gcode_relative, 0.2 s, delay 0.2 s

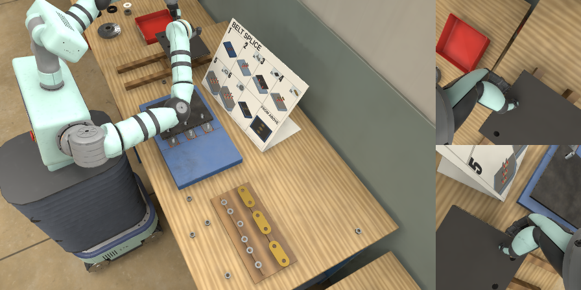R 574 99 946, 25 72 -64, -21 -61 -76, 12, tips 13 27 103, 17 52 105, 3 52 105. L 643 281 945, -16 -75 -64, -13 -63 77, 12, tips 13 -25 104, 17 -50 105, 4 -50 106. Base. Camera 167 -882 1887, 28 48 -83, 87 -50 0

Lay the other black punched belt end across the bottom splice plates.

T1 G91 G1 X-18.8 Y0.8 Z0.4 A0.3 B-0.2 C-2.2 S0.0
T2 G91 G1 X-12.3 Y-3.1 Z0.1 A0.0 B-0.1 C-2.0 S0.0
